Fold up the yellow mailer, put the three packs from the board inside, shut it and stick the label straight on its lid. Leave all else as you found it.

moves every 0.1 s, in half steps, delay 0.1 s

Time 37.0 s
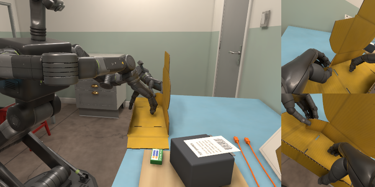C517 R501583463483598506598517505085t514497625i521596625m504597625r488597622l472598606e442525392 L520578494491558419403512519010t517456620i520432624m504430624r487431622l472428609e441579582

L518498446499466482500t500494498i500509498m500503499r500503500
Rt501500500 L516496455500470483500t499497499i500505499m500500501
Rm501499501 L485492484508492489500t499499499i501501500m500498500r500499500l500499500
L450484520519516494500i501500500m500499500
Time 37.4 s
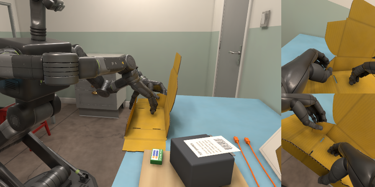C517 R502583463483598506598517505084t515498625i521596625m504598625r488597622l472598606e442525392 L524578485517556419403524496007t519456620i519434624m504434623r487434622l472432609e438591570

Rm500499500 L438466543527528498500t499499499i501500500m500498500r500498500l500498500
L443450550531528498500i501502499m500499500
L454440548534524498500t499500499i500502499m500498500r500498500l500498500
Rm499502500 L463434547537522497500t499504501i500499500m500497500r500497500l500497500
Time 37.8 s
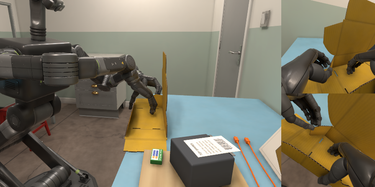C517 R501583463483598506598517505083t515497624i521596625m505595625r488597622l472598606e442525392 L513573492509568427404526513009t518455619i520431624m504432624r487432622l472430609e438579584

Rm499502500 L470436547536522499500t498517504i500491501m500491501r500492500l500492500
L473444547536520499500i501495501m500496501r500498500l500497500
Rm499503500 L479470542536516495500t499519503i501491501m500493501r500494500l501494500
Rt500501500 L484498535537512490500t499511502i501496501m500497501r500499500l501499500
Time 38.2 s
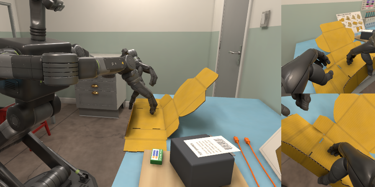C517 R501583463483598506598517505083t515497624i521596625m504595625r488597622l472598606e442525392 L507563501501582443407523530024t516465622i520427625m504426624r487426622l472424609e442560595

L486516532538510489500t499513501i500492500m500492500r500493500l501494500
L489516529536508489500t499514501i500489500m500489500r500490500l500490500
Rm499503501 L493510520525506494500t500515500i500487500m500487500r500487500l500488499
Li500493500m500493500
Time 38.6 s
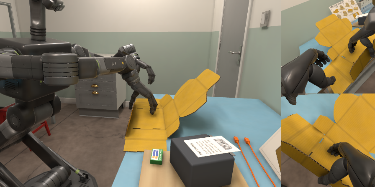C517 R501583463483598506598517505083t515498624i521596625m504596625r488597622l472598606e442525392 L504563510504595468412519544054t515485624i521416625m504416625r487419622l473416609e442551599

Rt499500500m500504501 Li500499500m500499500
Lt500502500i500502500l500499500
hold
hold
L495518496496500489500
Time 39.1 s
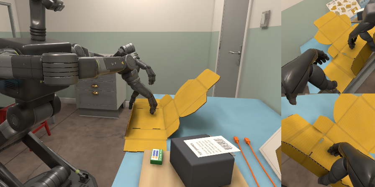C517 R501583463483598506598517505084t515497624i521596625m504595626r488597622l472598606e442525392 L504564511504596472413517546070t515496624i521411625m504410625r487410622l472408608e443550599

Rm500505500 L492538494490500480500
L489550494486500475500
L495546494486500475500
L516530489490500477500
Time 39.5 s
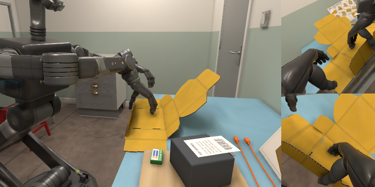C517 R501583463483598506598517505084t515497624i521596625m504597626r488597622l472598606e442525392 L503570510514593467415529545070t515496624i521411625m504411625r487410622l473409608e435552602

L540514483490500480500
L554502475492500481500
L551498468492500484500
Rt500501500 L541496458494498488500
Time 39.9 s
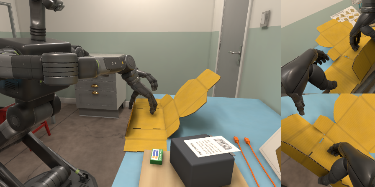C517 R501583463483598506598517505085t515497624i521596625m504597625r488597622l472598606e442525392 L509574508526588461420542542070t515496624i521411625m504411625r487410622l473409608e433562599

L531496448496498492500
Rt501501500 L521496441498500496500
Rm500502499 L511496441
L499496442
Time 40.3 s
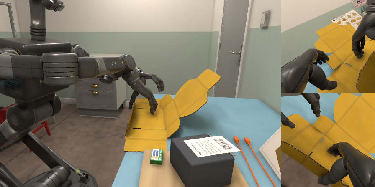C517 R501583463483598506598517505084t515497624i521596625m504597625r488597622l472598606e442525392 L517574498532585458423549540070t515496624i521411625m504411625r487410622l473409608e441572589

Rm499502500 L483494442
L468496449
L462496457
Rt499500501 L488492479
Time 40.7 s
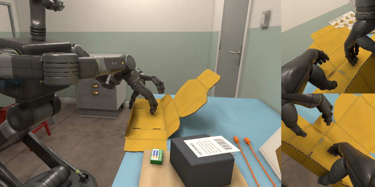C517 R501583463483598506598517505084t516497624i521596625m504597625r488597622l472598606e442525392 L515574487532585458423550540070t515496624i521411625m504411625r487410622l473409608e445579579

Rm500501501 L516482499
L526466512
L518448513
Rt500502500 L507436510
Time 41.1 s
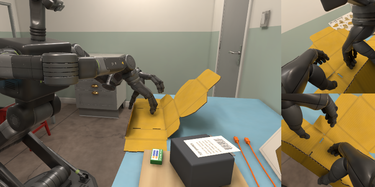C517 R501583463483598506598517505086t515496625i521596625m504597625r488597622l472598606e442525392 L515572485532585458423550540070t515496624i521411625m504411625r487410622l473409608e448578577

L501432508
Rm500501500 L499454504
L499478502
hold
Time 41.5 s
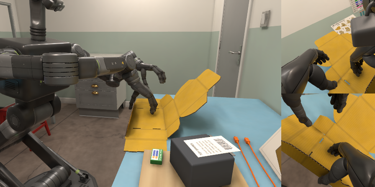C517 R501583463483598506598517505084t515497625i521596625m504597625r488597622l472598606e442525392 L517559487533585458423550540070t515496624i521411625m504411625r487410622l473409608e453573577

hold
Rm500500501 L484498505493494512500t500498500i500501500r500502500l500502501
Rt501501500 L470500513486488525500t500493500i500503500m500502500r500505500l500504501
L464502518485486534500t500495500i500505500m500505500
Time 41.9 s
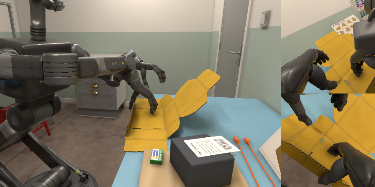C517 R501583463483598506598517505084t515497625i521596625m504597625r488597622l472598606e442525392 L516559488531585457421548539070t515495624i521411625m504411625r487411622l472409609e453573577

L464502518485486534500t500496500i500503500m500502500r500505500l500504500
L464502518484486535500t500499500m500502500r500502500l499497499
L462504517485486536500t500496500i500505500m500505500r500504500l499498498
Rm499500500 L464502515487486535500t500496500l499497498
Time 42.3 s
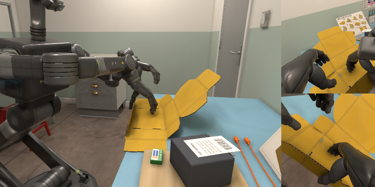C517 R501583463483598506598517505084t516498624i521596625m504597626r488597622l472598606e442525392 L509560491516585449409532526061t515490624i521415625m504414625r487417622l473417611e451573579

L464502515485486534500t500496500i500505500m500505500r500505500l500502499
Rt499500500 L464502515485486534500t500496500i500504500m500505500l500503500
L462502517485486536500i500502500m500501500r500505500l500507500
Rt499500499 L461502519485486536500t500491499i500505499m500502499l500506500
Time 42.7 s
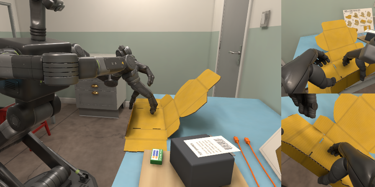C517 R501583463483598506598517505084t515498624i521596625m504597625r488597622l472598606e442525392 L502561494501581441402511514050t515485624i521421625m504421625r487421622l473417609e448574581

L462508514486488532500t500497500i500504500m500504500l500502500
L473530500492492521500t500497500m500502500l500501500
L486550482t501492499i500505500m500504500
Rt500500501m500499500 L495560474t500501500i500501500m500500501
